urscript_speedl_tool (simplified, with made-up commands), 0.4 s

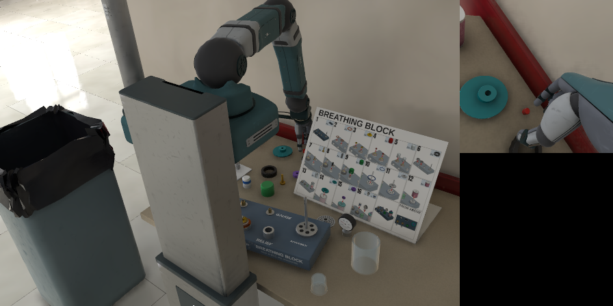R 165 951 1477, -6 99 -15, 43 16 89, 33, tips 15 14 125, 15 80 126, 6 44 74. Base. Camera 996, -6 54 84, 99 12 0

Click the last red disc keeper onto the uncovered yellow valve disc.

speedl(in_tool([0.005, 0.035, 0.015, -0.32, -0.33, -0.40]), a=5)
rq_move(218)
set_thumb([0.000, 0.027, 0.000])
set_index([0.000, -0.021, 0.000])
set_middle([0.000, 0.000, 0.000])
set_base([0.000, 0.000, 0.000])
